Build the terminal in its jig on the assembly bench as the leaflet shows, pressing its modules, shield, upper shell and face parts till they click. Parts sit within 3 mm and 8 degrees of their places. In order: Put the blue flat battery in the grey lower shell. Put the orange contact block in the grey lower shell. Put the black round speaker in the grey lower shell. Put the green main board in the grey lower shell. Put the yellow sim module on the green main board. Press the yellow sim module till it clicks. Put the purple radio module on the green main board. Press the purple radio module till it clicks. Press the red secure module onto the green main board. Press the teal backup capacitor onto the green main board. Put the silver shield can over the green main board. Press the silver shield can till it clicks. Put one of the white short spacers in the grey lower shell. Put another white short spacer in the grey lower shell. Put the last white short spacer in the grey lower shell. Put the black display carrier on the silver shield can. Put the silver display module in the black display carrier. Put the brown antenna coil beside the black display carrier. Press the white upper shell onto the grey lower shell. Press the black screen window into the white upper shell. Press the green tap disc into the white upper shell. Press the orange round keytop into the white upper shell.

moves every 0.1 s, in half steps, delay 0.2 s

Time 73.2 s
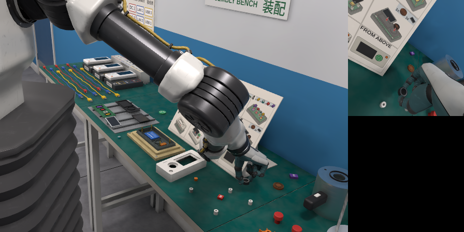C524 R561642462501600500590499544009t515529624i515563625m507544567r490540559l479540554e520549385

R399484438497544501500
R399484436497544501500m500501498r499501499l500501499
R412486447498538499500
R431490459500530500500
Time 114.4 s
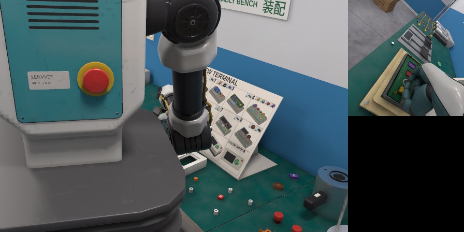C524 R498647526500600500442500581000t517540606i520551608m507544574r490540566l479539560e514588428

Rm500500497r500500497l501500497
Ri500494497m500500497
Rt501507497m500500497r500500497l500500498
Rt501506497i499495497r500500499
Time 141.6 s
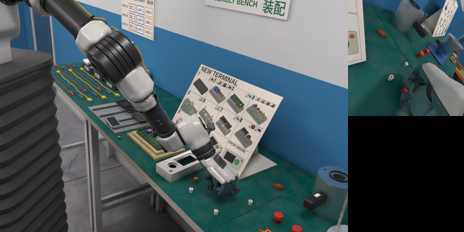C524 R544651456500600500589500454004t518532607i518559608m507544564r490541557l479540552e470545440

R425478611
R423482614500496500500
R424482613500490500500
R425484611501480503500
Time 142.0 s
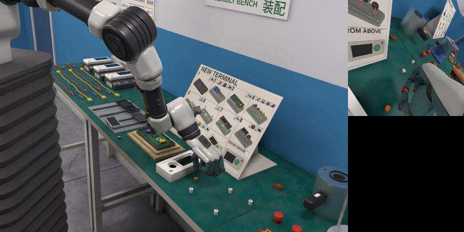C524 R532645473500600500589500454004t518532607i518559608m507545563r490543556l478542551e477535444

R424484613501468503500
R424486613500454500500
R426486613500442500500
R426486613500430500500
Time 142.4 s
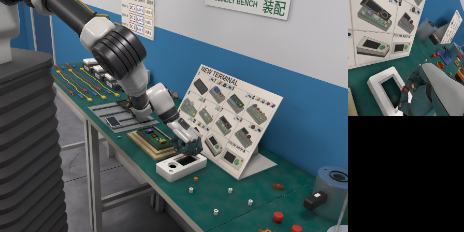C524 R517642496500600500594500467004t518532607i518559608m507545563r490543556l478542550e470548441

R426486613500422500500
R426488609502418501500
R429488606502420501500
R444500584502436501500
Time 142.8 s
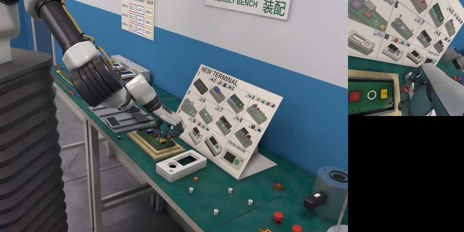C524 R501640519500600499599500513004t518532607i518559608m507545563r490543556l478542550e457565442

R464518554502460501500
R483526523500480500500
hold
Rt499505497
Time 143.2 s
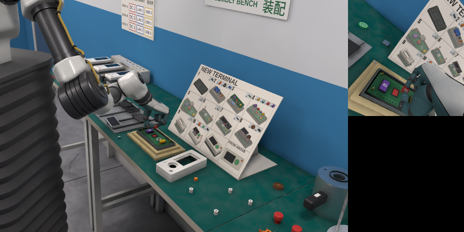C524 R490640536500600500584500554004t518532607i518559608m507545563r490543556l478542550e447575446

hold
hold
hold
hold
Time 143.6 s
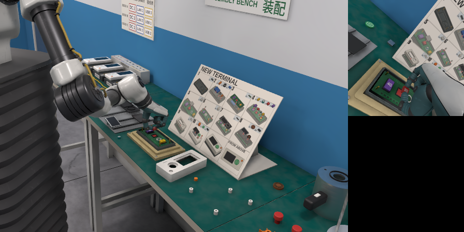C524 R489642536500600500582500557004t518533607i518559608m507545563r490543556l478542550e446577447

R499500502
hold
hold
R499498502
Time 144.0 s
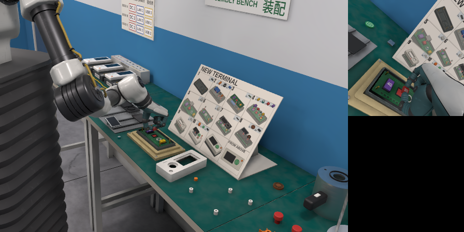C524 R489642536500600500582500557004t518533607i518559608m507545563r490543556l478542550e446577447

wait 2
R501514503500502500500
R503528503500504500500
R501526503500504500500
R499514502
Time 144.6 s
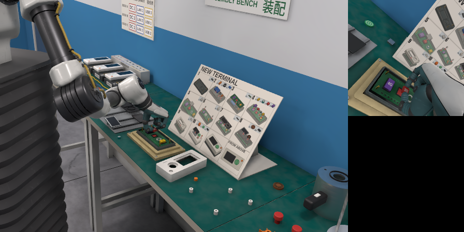C524 R490645536500600500583500556004t518533607i518559608m507545563r490543556l478542550e445577448

hold
hold
hold
hold
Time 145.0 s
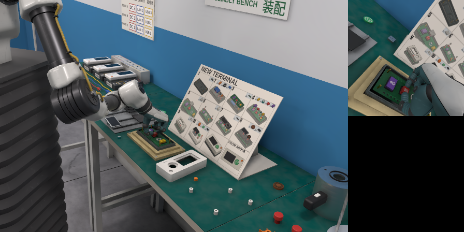C524 R490648537500600500583500555004t518533607i518559608m507545563r490543556l478542550e442580449

R497500503
R497506503
R499510502
R499506502
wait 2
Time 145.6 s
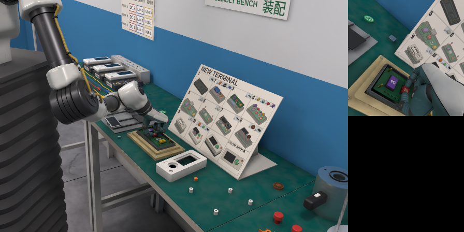C524 R490649537500600500583500555004t518533606i518559608m507545563r490543556l478542550e441581450

R500498500t499504498i501494498
R500496500t500501499i501498499
R499494502t500499500i500501500
R497490501t500496501i499503500
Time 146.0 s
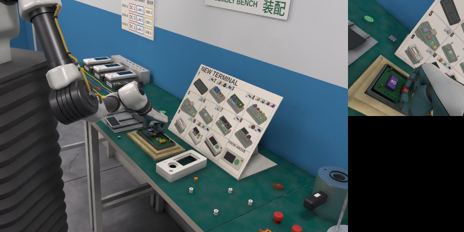C524 R490649537500600500583500555004t518533607i518559608m507545563r490543556l478542550e441581450

R497468503501498498500t500494501i499505500
R490448502501490498500t500497500i499506500m500499502r500499502l500499501
R466456507500462500500m500499506r500498504l500499503
R440480512497432501500t500500499r500497505l501498506
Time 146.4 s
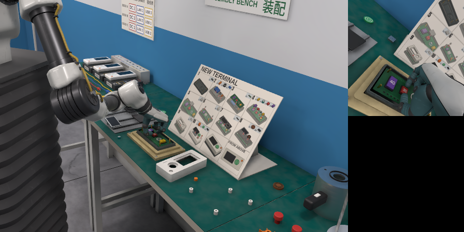C524 R490646537500600500583500555009t518529607i518562608m507545563r490543556l478542550e443579449

R423500513498414499500m500500506r500499506l500499504
R423510515500410500500m500500506
R425516514501414503500r500501503l500500502
R429514516501416503500r500500502
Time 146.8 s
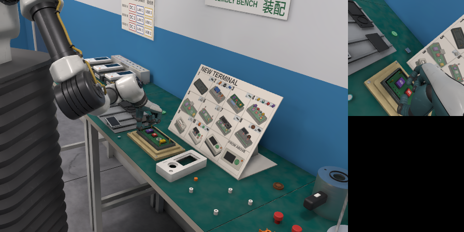C524 R480641538501600499554500584012t518528606i517566608m507543569r490540561l478540556e447573442

R430514514502418501500r500500502
R429514516502418501500l500500502
R437520513499428502500r500499501
R453528511499448502500
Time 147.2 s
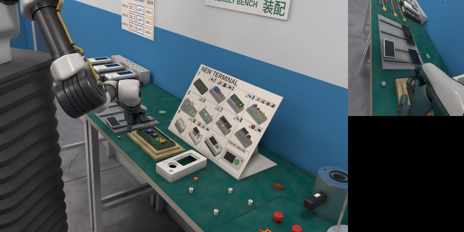C524 R465645540501600500498500600012t518528606i517566608m507543574r490541565l478540557e448572443

R472528507499470502500l501499501
R487516505501486503500
hold
hold
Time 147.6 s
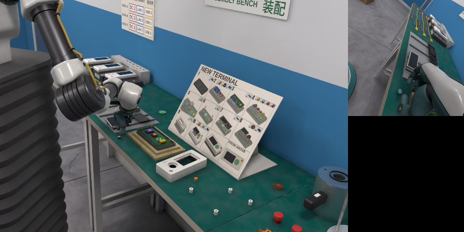C524 R456650542501600500461500592012t518528606i517566608m507543574r490540566l478540559e446577448

hold
R499510502498500499500
R499520502
R497522501
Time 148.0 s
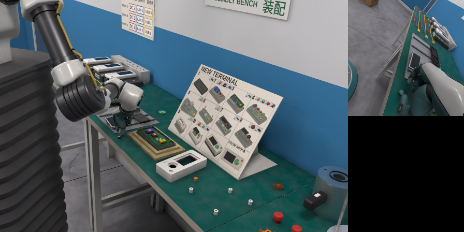C524 R455651542500600500459499591012t518528606i517566608m507543574r490540566l479539560e446578449

R497518501
R499512502
R499506502t500505500i501494499
hold
